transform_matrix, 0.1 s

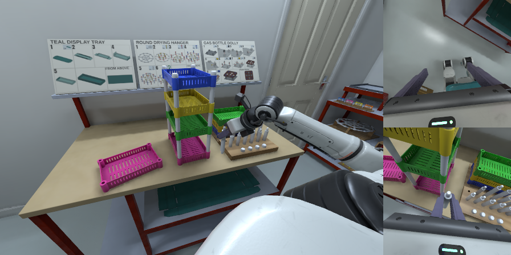R 356 -573 180, 62 -26 -74, -37 -93 1, 18. L 281 117 232, 0 0 -100, 0 -100 0, 128. Base. Head -51 30. Camera 127 -70 529, 55 -67 -50, -77 -63 0
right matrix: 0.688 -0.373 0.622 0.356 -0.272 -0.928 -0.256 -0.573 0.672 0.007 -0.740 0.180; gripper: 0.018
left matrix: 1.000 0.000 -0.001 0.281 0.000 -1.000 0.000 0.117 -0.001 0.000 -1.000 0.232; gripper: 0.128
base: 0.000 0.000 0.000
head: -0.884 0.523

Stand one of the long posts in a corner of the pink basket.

right matrix: 0.714 -0.311 0.628 0.374 -0.232 -0.950 -0.207 -0.518 0.661 0.002 -0.751 0.183; gripper: 0.000
left matrix: 1.000 0.000 0.000 0.281 0.000 -1.000 -0.001 0.117 0.000 0.001 -1.000 0.232
